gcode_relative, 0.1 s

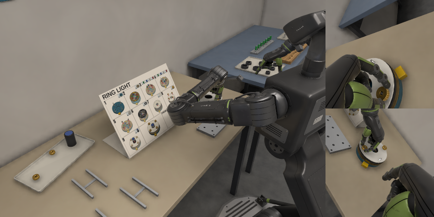R 327 -230 1040, 0 2 -100, 71 71 1, 72, tips 15 -12 123, 15 105 124, 7 44 75, -10 40 67, -21 39 59. L 448 -5 907, 1 0 -100, -75 66 -1, 3, tips 4 -32 126, 29 -57 124, 7 -44 71, -10 -40 65, -22 -40 58. Base. Camera -372 857 1614, 71 -44 -55, -54 -84 -2

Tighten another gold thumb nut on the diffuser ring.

T1 G91 G1 X0.7 Y-0.1 Z-0.2 A0.0 B0.0 C0.0 S71.7
T2 G91 G1 X0.5 Y0.0 Z0.0 A0.0 B0.0 C0.0 S6.9
T2 M100 (thumb) 3.0 2.5 0.1
T2 M100 (index) -2.1 -2.2 -0.2
